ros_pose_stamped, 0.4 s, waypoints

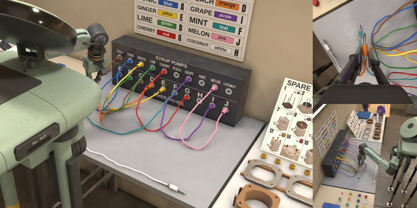R 611 203 161, 8 20 -98, 91 -41 -1, 15. Base. Camera -423 -712 923, 73 43 -52, 53 -85 4
pose: {position: {x: 0.6107, y: 0.2031, z: 0.1611}, orientation: {x: -0.833, y: -0.542, z: -0.089, w: 0.064}}
gripper: {position: 0.0147}
base: {forward: 0.0000, left: 0.0000, turn_left: 0.000}

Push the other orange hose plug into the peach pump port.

pose: {position: {x: 0.6913, y: 0.1157, z: 0.1998}, orientation: {x: -0.933, y: -0.343, z: -0.105, w: 0.040}}
gripper: {position: 0.0000}
